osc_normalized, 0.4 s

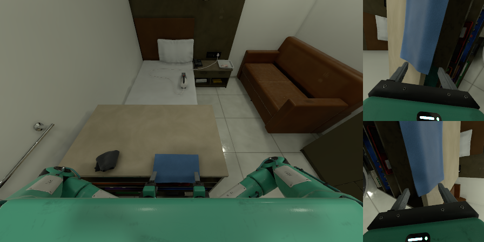R 291 -75 822, 79 0 -61, 61 0 79, 77. L 292 137 823, 79 0 -61, -61 0 -79, 81. Base. Head 0 50. Camera 129 0 1505, 64 0 -77, 0 -100 0

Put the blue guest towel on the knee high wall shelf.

[0.061, 0.004, -0.065, -0.001, -0.077, -0.003, -0.41, 0.065, 0.004, -0.058, -0.001, -0.078, 0.003, -0.41, 0.000, 0.000, 0.000, 0.000, 0.000]
